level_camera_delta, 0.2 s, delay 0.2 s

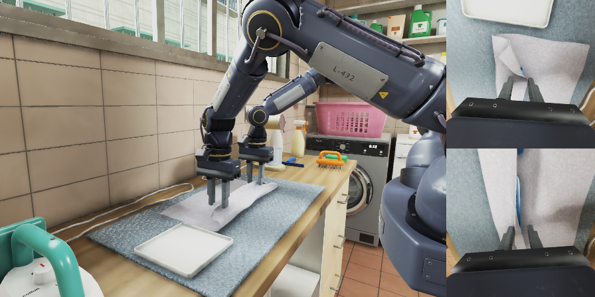R 113 267 902, 0 100 0, -86 0 52, 30. L -11 267 696, 0 100 1, -86 0 52, 30. Base. Camera 305, 0 17 99, 100 -1 0

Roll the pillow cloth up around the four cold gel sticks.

R475491515500500500500 L474492515500500500500 B500500500
